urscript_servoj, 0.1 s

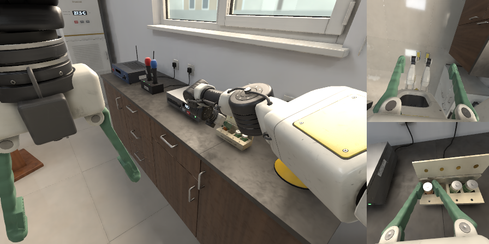R joints 119 28 -113 26 -71 -31 -4, 737 -713 61, 8 -77 -63, -100 -10 0, 24. L joints 168 -3 -91 92 -84 44 -172, 431 -47 352, 0 0 -100, 0 -100 0, 124. Torso joints 351. Camera 218 -54 564, 69 -52 -51, -60 -80 0
servoj([2.0701, 0.4842, -1.9657, 0.4469, -1.2361, -0.5358, -0.0762]) # right
rq_move(206) # right
servoj([2.9250, -0.0569, -1.5861, 1.6105, -1.4631, 0.7640, -3.0078]) # left
rq_move(0) # left
set_torso([0.351])

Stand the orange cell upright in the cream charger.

servoj([2.0647, 0.4832, -1.9648, 0.4460, -1.2319, -0.5366, -0.0749]) # right
rq_move(255) # right
